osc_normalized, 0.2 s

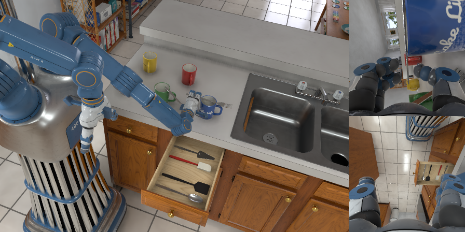R 400 -201 1285, 0 0 -100, 0 100 0, 115, tips 0 -72 116, 15 70 117, -15 70 117. L 563 378 981, 0 100 -9, 0 -9 -100, 22, tips 0 23 108, 15 -22 110, -15 -21 109. Camera 771 -715 1975, -19 68 -71, 94 34 7

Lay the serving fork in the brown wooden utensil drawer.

[0.000, 0.000, 0.000, 0.000, 0.000, 0.000, -1.00, 0.000, 0.000, 0.000, 0.000, 0.000, 0.000, 0.000, 0.000, 0.000, 0.003, 0.062, -0.006, 0.000, 0.000, 0.000, 0.62, 0.000, 0.000, 0.000, 0.000, 0.000, 0.000, 0.000, 0.000, 0.000]
